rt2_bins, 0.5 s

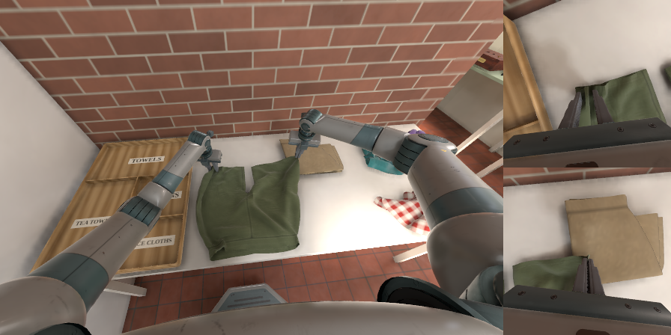R 733 -314 892, 23 -6 -97, -26 -97 0, 2. L 747 122 825, 24 -5 -97, -21 -98 0, 27. Base. Head -7 51. Camera 133 -10 1565, 63 -7 -78, -11 -99 0

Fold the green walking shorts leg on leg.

0 128 128 128 128 128 128 255 129 140 153 128 130 128 190 128 128 128 128 128
